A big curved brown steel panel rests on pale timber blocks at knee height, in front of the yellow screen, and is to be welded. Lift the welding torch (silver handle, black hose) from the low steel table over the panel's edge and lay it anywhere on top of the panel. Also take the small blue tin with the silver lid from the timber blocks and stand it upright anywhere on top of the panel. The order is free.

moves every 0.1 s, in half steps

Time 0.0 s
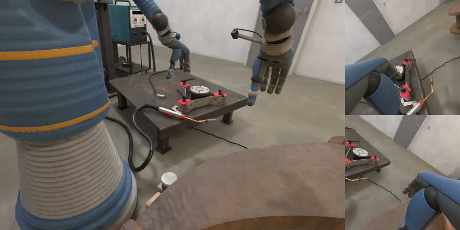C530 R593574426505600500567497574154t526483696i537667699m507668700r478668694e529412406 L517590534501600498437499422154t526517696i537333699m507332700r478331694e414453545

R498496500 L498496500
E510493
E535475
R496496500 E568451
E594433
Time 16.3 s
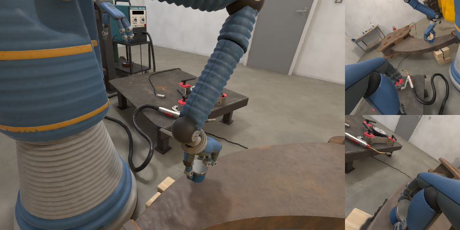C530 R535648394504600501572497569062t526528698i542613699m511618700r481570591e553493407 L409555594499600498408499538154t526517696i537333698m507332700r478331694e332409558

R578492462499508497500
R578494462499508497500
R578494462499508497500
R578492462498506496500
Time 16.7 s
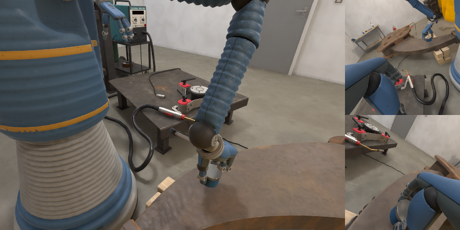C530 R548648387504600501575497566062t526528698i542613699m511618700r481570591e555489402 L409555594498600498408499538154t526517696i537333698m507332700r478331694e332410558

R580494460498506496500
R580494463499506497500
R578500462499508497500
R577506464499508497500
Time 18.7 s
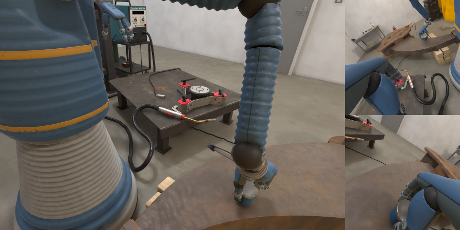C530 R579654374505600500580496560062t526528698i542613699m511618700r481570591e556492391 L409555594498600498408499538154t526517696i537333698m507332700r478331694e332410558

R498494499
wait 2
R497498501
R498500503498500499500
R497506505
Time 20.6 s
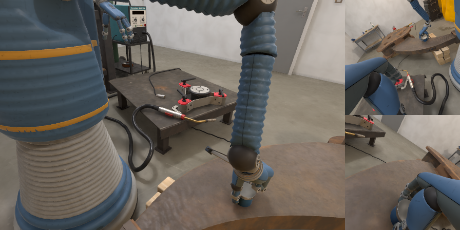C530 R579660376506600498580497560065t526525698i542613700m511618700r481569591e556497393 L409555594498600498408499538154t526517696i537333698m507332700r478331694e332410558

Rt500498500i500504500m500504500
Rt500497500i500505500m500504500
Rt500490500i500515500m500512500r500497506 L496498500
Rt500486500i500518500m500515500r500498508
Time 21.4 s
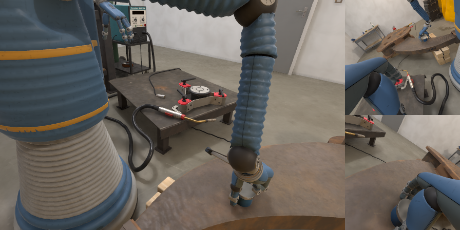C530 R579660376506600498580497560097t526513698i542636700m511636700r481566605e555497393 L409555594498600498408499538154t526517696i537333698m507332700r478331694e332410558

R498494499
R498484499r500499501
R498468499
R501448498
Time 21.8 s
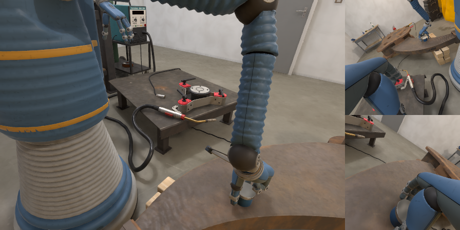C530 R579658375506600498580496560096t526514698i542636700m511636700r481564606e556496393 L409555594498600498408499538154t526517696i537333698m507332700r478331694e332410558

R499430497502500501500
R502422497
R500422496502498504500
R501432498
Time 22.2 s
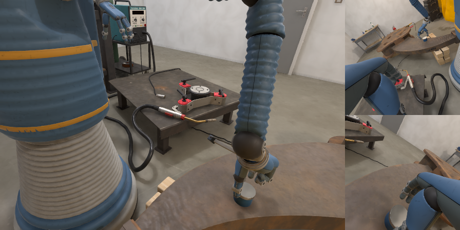C530 R579646375506600499580496560096t526514698i542636700m511636700r481564606e556485393 L409555594498600498408499538154t526517696i537333698m507332700r478331694e332410558

R501446498
R500466500
hold
hold
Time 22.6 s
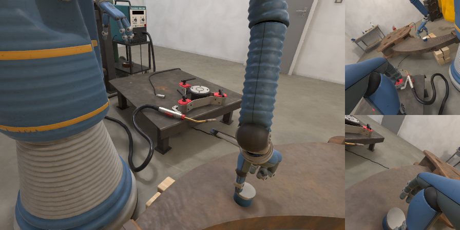C530 R579641375505600499580497561096t526514698i542636700m511636700r481564606e556479394 L409555594498600498408499538154t526517696i537333698m507332700r478331694e332410558

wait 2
R498496499
R494496510t500508500i499491500m500491500
R485494528500498500500t500511500i499488500m500488500
R473492558500496500500t500511500i500488500m500488500
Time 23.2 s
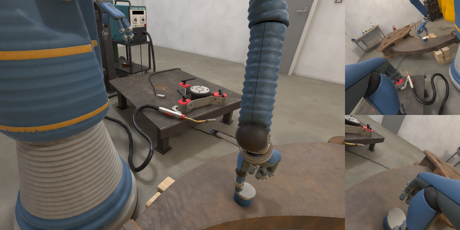C530 R579641375504600499580497561088t526517698i542631700m511631700r481564606e556478395 L409555594498600498408499538154t526517696i537333698m507332700r478331694e332410558

R460488589500494500500t500508500i500495500m500495500
R451488611500494500500t500502500i500497500m500497500 L497498501
R446488622500492500500t500502500
R445490621500492500500i500498500m500498500
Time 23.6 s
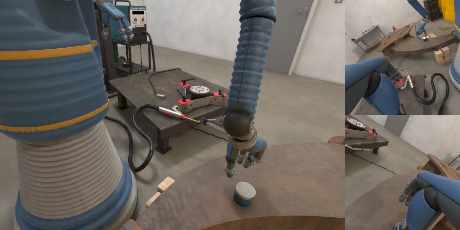C530 R572639393505600499578497563070t526526698i542622700m511622700r481564606e554475406 L409555594498600498408499538154t526517696i537333698m507332700r478331694e332409558

R444490623500492500500t501506499i500496500m500496499r500501497
R445490621500492500500t500501500i501500500m500501500r500500501e469486589
R444488623502492501500i500501500m500501500r500500501e466482592
R445488621502492501500
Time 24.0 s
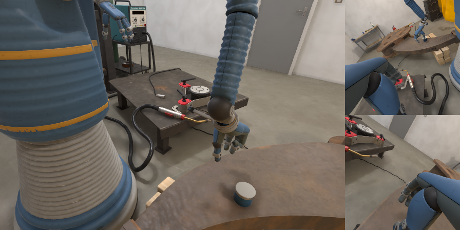C530 R563638413505600499575497566067t527529698i542621700m511621699r482565606e549472421 L409555594498600498408499538154t526517696i537333698m507332700r478331694e332409558

R445488621502492501500
R445490621502492501500
R445490624502490501500
R444490623502490501500
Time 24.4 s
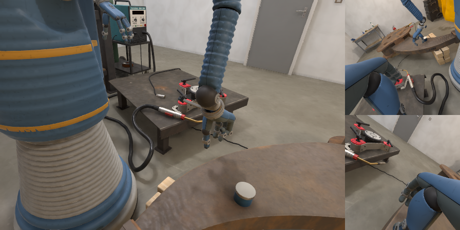C530 R554637433505600499572497569068t526528698i542621700m511621699r481565607e542469435 L409555594498600498408499538154t526517696i537333698m507332700r478331694e332409557

R444490623
R445488621502492501500
R445488621502492501500
R446486619502490501500
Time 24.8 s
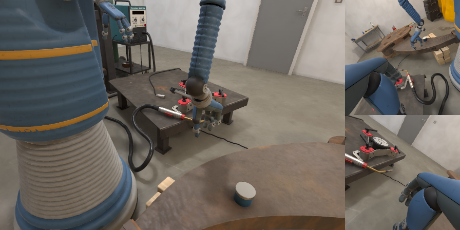C530 R545636454505600500569497572068t526528698i542621700m511621699r481565607e533466448 L409555594498600498408499538154t526517696i537333698m507332700r478331694e332409557

R445488621500492500500e430484577
R446488622501492498500e426488576
R446488622503492499500e427488570
R446488622503492499500
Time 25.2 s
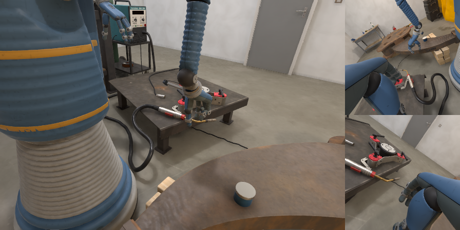C530 R536634474505600499566497575068t526528698i542621700m511621699r481565607e521463460 L409555595498600498408499538154t526517696i537333698m507332700r478331694e332409557

R446490619502492501500
R446490619502492501500
R446490619502492501500
R447488621503492499500
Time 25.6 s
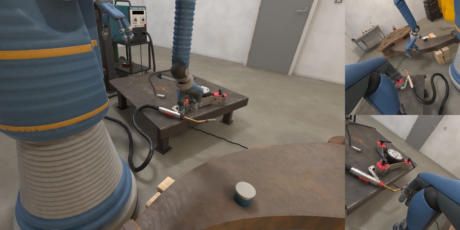C530 R527633494504600499563498578068t526528698i542621700m511621699r481565607e509460470 L409555595498600498408499538154t526517696i537333698m507332700r478331694e332409557

R445488621503492499500
R444488618501492498500
R444488618501492498500e447502531
R446488619504492498500e466508521
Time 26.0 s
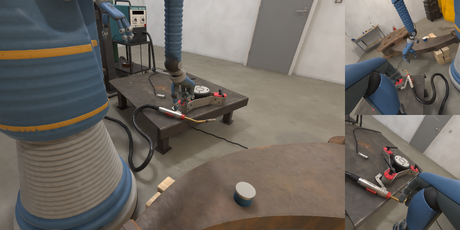C530 R518632515504600499559498581068t526528698i542621700m511621699r481565607e496459477 L409555595498600498408499538154t526517696i537333698m507332700r478331694e332409557

R447488621504492498500e480512513
R447488621503492499500e486516510
R445488621503492499500e492524509
R443488620504492500500e498528506
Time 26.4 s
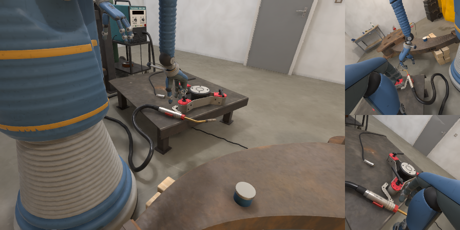C530 R509631535505600499556498583068t526528698i542621700m511621699r481565607e492460479 L409555595499600498408499538154t526517696i537333698m507332700r478331694e332409557

R444488618504492500500e500536507
R448488619504492500500e496542510
R450488620506492499500e494546510
R455488609506492499500e487548513
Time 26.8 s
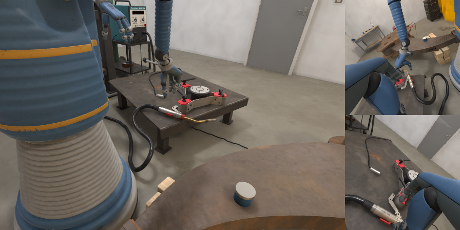C530 R500630556504600499552499585068t526528698i542621700m511621699r481565607e489464482 L409555595499600498408499538154t526517696i537333698m507332700r478331694e332409557

R460488589506494499500e488544511
R476490560e497534505
hold
hold
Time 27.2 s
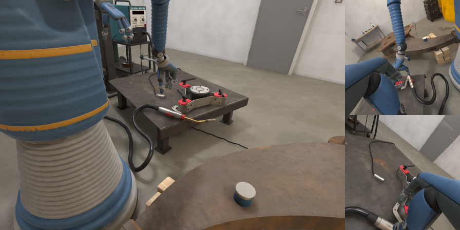C530 R494628568505600499550498587068t526528698i542621700m511621699r481565607e486468484 L409555595499600498408499538154t526517696i537333698m507332700r478331694e332409557

hold
R502498497
hold
hold
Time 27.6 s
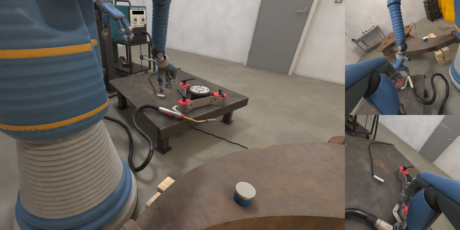C530 R494628569505600501550497587068t526528698i542621700m511621699r481565607e488469483 L409555595499600498408499538154t526517696i537333698m507332700r478331694e332409557

R502506497e496520502 L499504497e512518507
R502520497e495534504 L499520497e513534506
R502540497e493554503 L499538497e512552507
R500558496e495570504 L499556497e510566511
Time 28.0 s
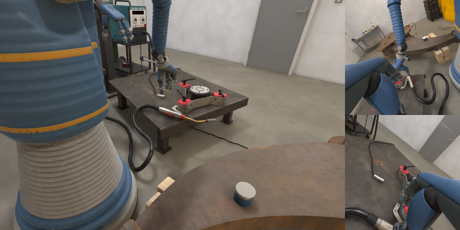C530 R494632569505600501550497587068t526528698i542621700m511621699r481565607e488472483 L409558594499600498408500538154t526517696i537333698m507332700r478331694e332412557

R499562497e495574504 L501562498e508572514
R499560497e495572504 L501560498e509570513
R501554498e493568503 L501556498e507568511
R501550498e493564503 L499550497e508564510
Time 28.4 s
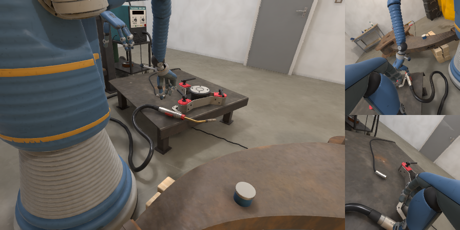C530 R494642569505600501550497587068t526528698i542621700m511621699r481565607e489483483 L409569595498600498408499538154t526517696i537333698m507332700r478331694e332422558

R502548497e493562503 L500548496e506562509
R501548498e493560503 L499546497e507560507
R501544498e493556503 L499544497e508558505
R499532497e492546502 L499532497e509552501
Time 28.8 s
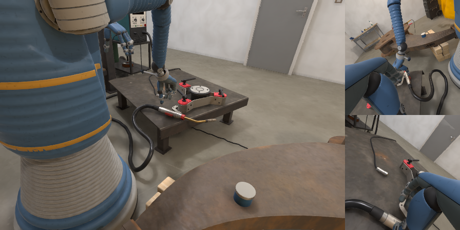C530 R494651569505600501550497587068t526528698i542621700m511621699r481565607e489492483 L409578595499600498408499538154t526517696i537333698m507332700r478331694e332431558

Re492528502 Le509534501
hold
hold
hold
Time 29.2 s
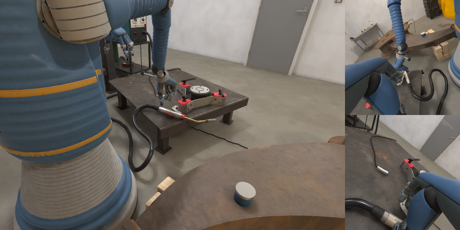C530 R494653569505600501550496587068t526528698i542621700m511621699r481565607e489494483 L409580594499600498408500538154t526517696i537333698m507332700r478331694e332434557

hold
hold
R501508498
R501518498e507534500
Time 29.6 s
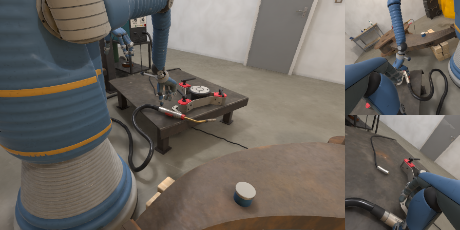C530 R494653569505600501550497587068t526528698i542621700m511621699r481565607e489494483 L409580594499600498408500538154t526517696i537333698m507332700r478331694e332434557

R501534498501500503500e525556494
R501544498e529566492
R501548498e519568496
R499552497503500502500e509568496
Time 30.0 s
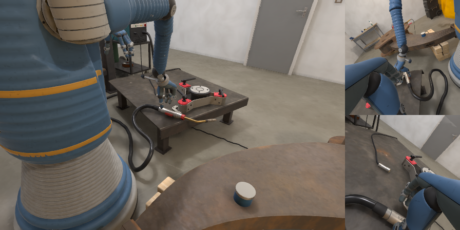C530 R494661569504600500550498587068t526528698i542621700m511621699r481565607e492502482 L409580594499600498408500538154t526517696i537333698m507332700r478331694e332434557

R501550498503502502500e507568497
R503554499e501572498
R501554498503502502500
R502552501
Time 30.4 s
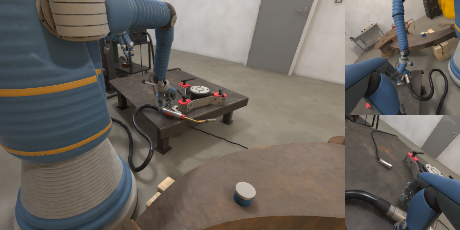C530 R495670569502600501551498586068t526528698i542621700m511621699r481565607e493512481 L409580594499600498408500538154t526517696i537333698m507332700r478331694e332434557

R498544499
R500532500504502500500
R498518499
hold
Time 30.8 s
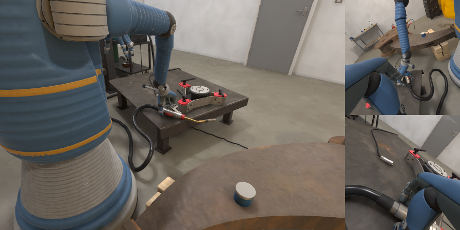C530 R494677569502600502551497586068t526528698i542621700m511621699r481565607e493519481 L409580594499600498408500538154t526517696i537333698m507332700r478331694e332434557

hold
hold
hold
Rt500505500i500496500m500496500
Rt500506500i500495500m500495500
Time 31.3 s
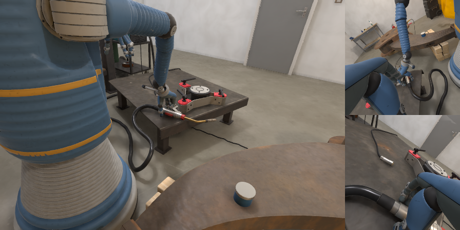C530 R494677569502600503551497586066t526529698i542621700m511621700r481565607e493520480 L409580594499600498408500538154t526517696i537333698m507332700r478331694e332434557

Ri500495500m500495500
Rt500505500i500495500m500495500
Rt500504500i500495500m500495500
Rt500504500i500495500m500495500
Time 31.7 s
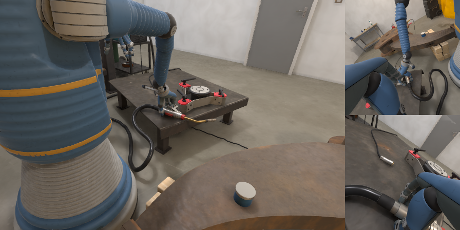C530 R494677569502600503551497586052t527535698i542614700m511614699r481565607e493520480 L409580594499600498408500538154t526517696i537333698m507332700r478331694e332434557

Rt500505500i500495500m500495500
Rt500505500i500495500m500495500
Rt500505500i500495500m500495500
Rt500505500i500495500m500495500
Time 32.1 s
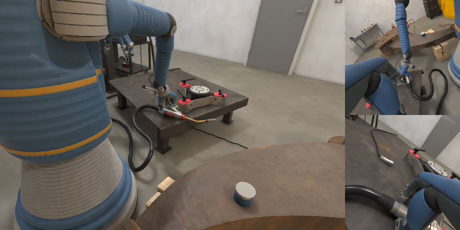C530 R494677569502600503551497586041t527540698i541607700m511607699r481565607e493520480 L409580594499600498408500538154t526517696i537333698m507332700r478331694e332434557

Rt500500499i500495500m500495500
Ri500495500m500495500
Ri500495500m500495500
Ri500495500m500495500
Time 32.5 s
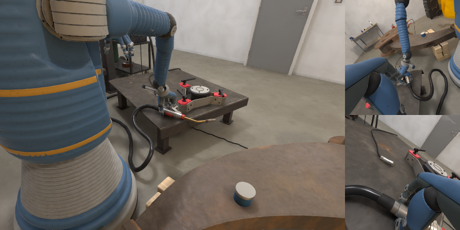C530 R494677569502600503551497586035t527540698i542601700m511601700r481565607e493520480 L409580594499600498408500538154t526517696i537333698m507332700r478331694e332434557

Ri500495500m500495500
Ri500495500m501500500
Ri500495500
Ri500499499m500498499
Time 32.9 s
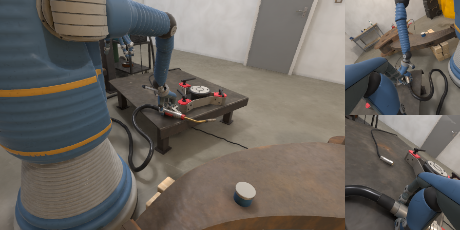C530 R494677569502600503551497586032t527540698i542596700m512599700r481565607e493520480 L409580594499600498408500538154t526517696i537333698m507332700r478331694e332434557

Rt501514498i499495498m499492498r500500498
Rt502526494i498489496m499487495r500500495
Rt503534490i497484494m499484493
Rm499484493r500500495
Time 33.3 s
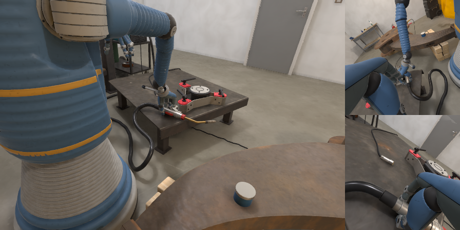C530 R494678569502600503551497586010t528555695i540590698m511592697r482565602e493520480 L409580594499600498408500538154t526517696i537333698m507332700r478331694e332434557

Ri498484495m499484494r500500495
Rt501514496i499488497
Rt500512497i499488497m500495499r500501496
Rt500514496i498487496m500495499r500501496
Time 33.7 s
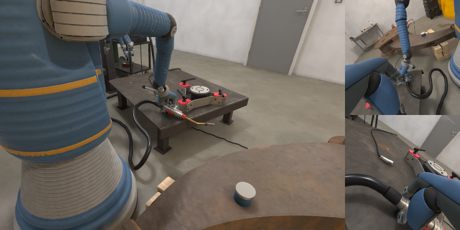C530 R494678569502600503552497586000t528561693i541585697m510582695r481565596e493520480 L409580594499600498408500538154t526517696i537333698m507332700r478331694e332434557

Rt500517495i497486496m500494499r500501496
Rt501519494r500501496
Rt501520494i497485495m499494498
Rt502521494i497483494r500502498
hold
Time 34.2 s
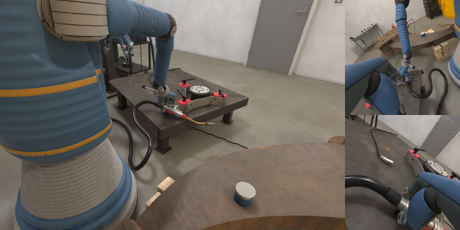C530 R494678569502600503552497585000t526560695i541585699m510580696r481567591e493520480 L409580594499600498408500538154t526517696i537333698m507332700r478331694e332434557

Rt502522493r500502498
hold
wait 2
R499486497
R498482496
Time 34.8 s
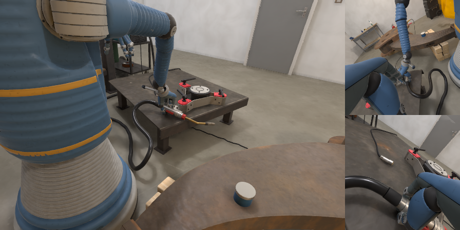C530 R494678569502600503552497585000t526560695i541586699m510580696r481569590e493520480 L409580594499600498408500538154t526517696i537333698m507332700r478331694e332434557

R492474495
R487468494
R487464494
R490462494
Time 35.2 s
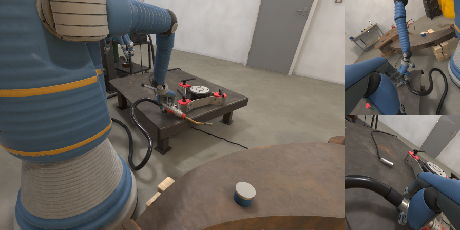C530 R492674569501600503552496586000t524560694i540584698m510581697r481569590e494517480 L409580594499600498408500538154t526517696i537333698m507332700r478331694e332434557

R493456493
R495454492
R497454493
R497458493
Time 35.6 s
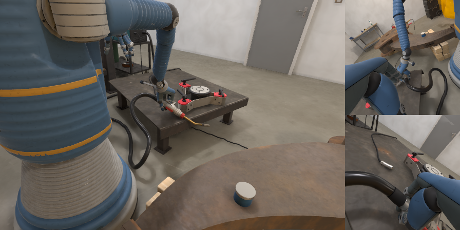C530 R491668568501600504551496586000t523561694i540583698m510583698r481569590e495511480 L409580594499600498408500538154t526517696i537333698m507332700r478331694e332434557

R497458493
R495458492
R497460493t507519494m499490495
R499468494
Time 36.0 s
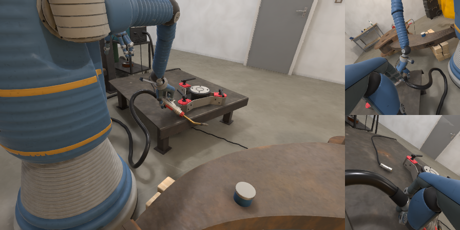C530 R491663567501600504551496586000t523562694i540581698m510583698r481569590e496506480 L409580594499600498408500538154t526517696i537333698m507332700r478331694e332434557

R500476496
hold
hold
hold
hold
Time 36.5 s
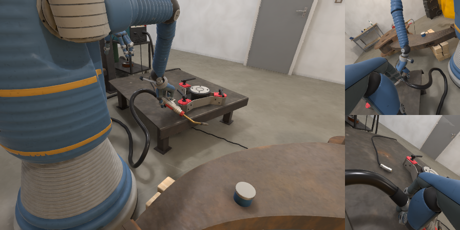C530 R491662567501600504551496586000t523562694i540581698m510583698r481569590e496504480 L409580594499600498408500538154t526517696i537333698m507332700r478331694e332434557

Rt508519494m499489494
R500490496
R502490494
hold
R502488494496502495500
